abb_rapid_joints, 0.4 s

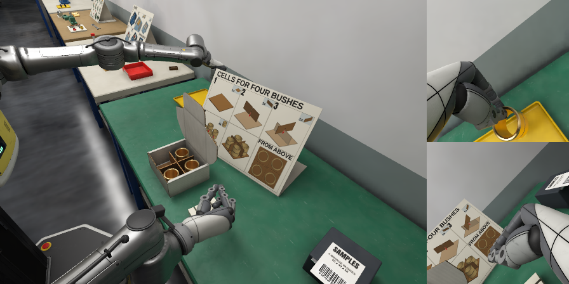R joints 16 88 -27 114 163 9 6, 640 -382 144, 51 84 -18, 86 -52 0, 0, tips 17 42 135, 19 54 135, 7 47 80, -11 43 71. L joints 86 26 -87 27 83 -50 34, 933 261 90, 0 0 -100, -99 -16 0, 0, tips 17 -43 134, 18 -57 135, 7 -49 68, -11 -47 60. Torso joints 676. Base. Camera 464 -737 624, 32 71 -63, 91 -41 0
T_ROB_R: MoveAbsJ [16.4,87.9,-26.8,114.0,163.1,8.6,5.9], vmax, fine, tool0;
T_ROB_R: g_MoveTo 0.0;
T_ROB_R: Set_thumb [17.0,41.8,135.4];
T_ROB_R: Set_index [18.6,54.3,135.2];
T_ROB_R: Set_middle [7.0,47.2,79.9];
T_ROB_R: Set_ring [-10.7,43.4,71.3];
T_ROB_L: MoveAbsJ [86.4,26.3,-87.5,27.2,82.8,-49.9,34.3], vmax, fine, tool0;
T_ROB_L: g_MoveTo 0.0;
T_ROB_L: Set_thumb [17.4,-43.2,133.9];
T_ROB_L: Set_index [17.8,-57.2,134.9];
T_ROB_L: Set_middle [7.1,-48.7,68.1];
T_ROB_L: Set_ring [-10.8,-47.1,60.1];
Set_torso [675.8];
Set_base [0.0,0.0,0.0];

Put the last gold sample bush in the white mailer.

T_ROB_R: MoveAbsJ [16.1,87.9,-26.6,114.0,163.0,8.6,6.0], vmax, fine, tool0;
T_ROB_R: Set_thumb [18.2,45.9,134.0];
T_ROB_R: Set_index [18.5,55.3,135.2];
T_ROB_R: Set_middle [7.0,47.2,80.0];
T_ROB_R: Set_ring [-10.7,43.4,71.4];
T_ROB_L: MoveAbsJ [83.7,40.4,-81.8,59.6,67.4,-55.4,51.7], vmax, fine, tool0;
T_ROB_L: g_MoveTo 0.3;
T_ROB_L: Set_thumb [21.4,-73.2,118.9];
T_ROB_L: Set_index [23.7,-30.3,121.0];
T_ROB_L: Set_middle [7.0,-48.1,68.4];
T_ROB_L: Set_ring [-10.7,-46.4,60.4];
Set_base [0.0,0.2,0.0];
